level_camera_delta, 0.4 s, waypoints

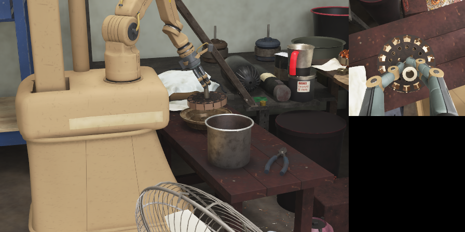R 100 554 1932, 50 87 1, 9 -4 -100, 5, tips 0 -10 121, 10 5 122, -10 12 123. Camera 1132, -1 33 94, 100 2 0

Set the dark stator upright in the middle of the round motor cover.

R500510500499496505495t500527483i500482490m500472484
